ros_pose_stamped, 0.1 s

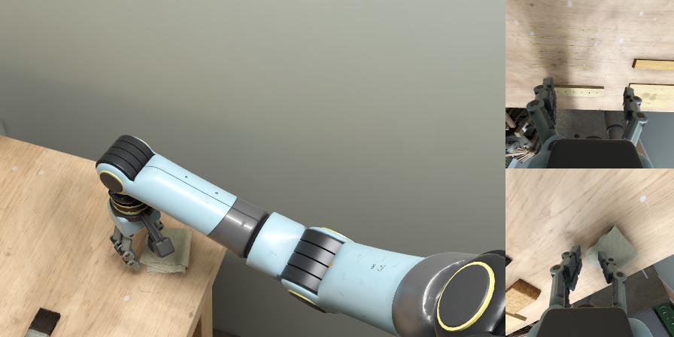R 497 -475 908, -1 -1 -100, -59 -81 1, 31. L 614 241 1053, 0 0 -100, 0 -100 0, 104. Camera 171 81 1909, 16 -61 -78, -95 -30 4
right_pose: {position: {x: 0.4973, y: -0.4749, z: 0.9083}, orientation: {x: 0.951, y: -0.308, z: -0.005, w: 0.005}}
right_gripper: {position: 0.0307}
left_pose: {position: {x: 0.6143, y: 0.2410, z: 1.0528}, orientation: {x: -1.000, y: 0.000, z: 0.000, w: 0.000}}
left_gripper: {position: 0.1040}

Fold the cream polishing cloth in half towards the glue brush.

right_pose: {position: {x: 0.5021, y: -0.4743, z: 0.9060}, orientation: {x: 0.988, y: -0.152, z: -0.004, w: 0.009}}
left_pose: {position: {x: 0.6144, y: 0.2411, z: 1.0527}, orientation: {x: -1.000, y: 0.000, z: 0.000, w: 0.000}}
